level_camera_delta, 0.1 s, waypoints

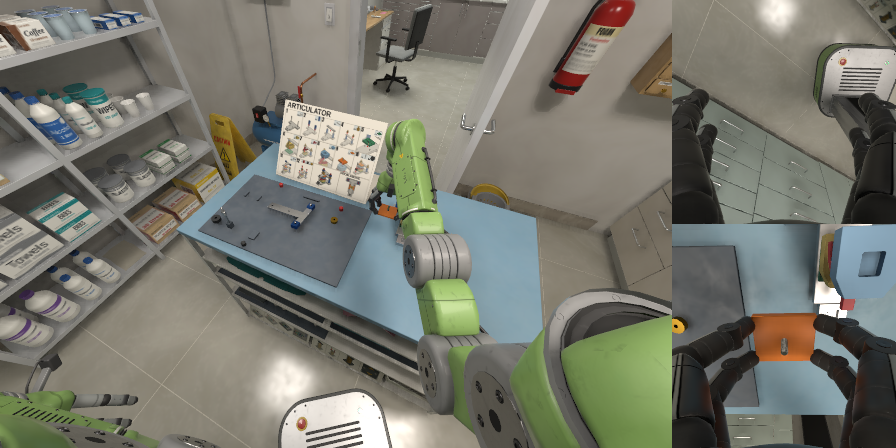R 165 572 531, -1 100 -1, 92 0 -39, 49, tips 18 -32 146, 18 33 146, -18 33 146, -18 -32 146. L -484 608 10, 0 100 0, 98 0 17, 126, tips 18 74 147, 18 -74 147, -18 -74 147, -18 74 147. Base. Head -10 50. Camera 694, 0 77 64, 100 0 0

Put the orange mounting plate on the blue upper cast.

R550490510501501500485t500532488i500454479m500454480r500545480 L500500500 B500500500 E503500
